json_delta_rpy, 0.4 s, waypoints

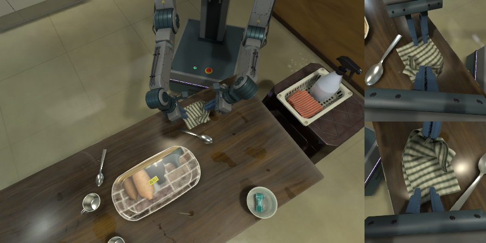R 656 21 515, -26 42 -87, 85 53 0, 18. L 619 117 562, 10 -60 -79, -99 -17 0, 2. Camera 1104 171 1418, -41 -15 -90, -28 96 -3

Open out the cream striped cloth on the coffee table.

{"right": {"position": {"x": -0.2, "y": 1.1, "z": -0.5}, "rotation": {"roll": 0.0, "pitch": 0.1, "yaw": 0.0}, "grip": 0.19}, "left": {"position": {"x": 0.1, "y": 0.0, "z": 0.1}, "rotation": {"roll": 0.0, "pitch": 0.0, "yaw": -0.1}, "grip": 0.00}}
